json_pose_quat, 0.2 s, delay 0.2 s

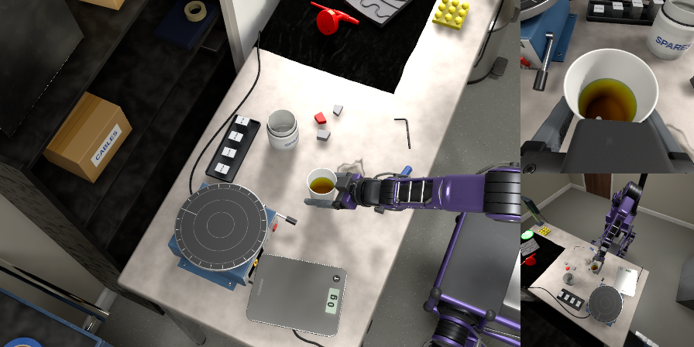R 667 110 39, 81 -1 -58, -1 -100 0, 67. Camera 370 716 1461, 28 -37 -89, -90 -43 -10
{"arm": {"position": [0.667, 0.110, 0.039], "rotation": [0.001, 0.889, -0.006, 0.458], "gripper": 0.067}}

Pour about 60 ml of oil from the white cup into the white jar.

{"arm": {"position": [0.667, 0.110, 0.045], "rotation": [0.000, 0.889, -0.006, 0.458], "gripper": 0.063}}
